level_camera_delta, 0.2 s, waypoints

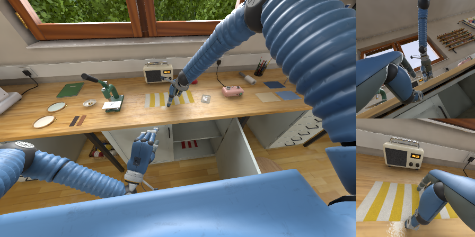R -54 569 767, -33 94 6, 17 0 99, 87, tips 27 -2 198, 27 152 199, 10 70 120, -19 65 107. L -129 595 412, 23 34 91, -8 94 -33, 41, tips 27 -28 198, 26 -121 200, 11 -70 120, -18 -65 107. Head -8 46. Camera 1414, 0 72 69, 100 0 0

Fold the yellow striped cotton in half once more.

R500502489500478501502t498498500i501501501m500500499r500500500 L500500500500500500499t500500500i500500500m500500500r500500500
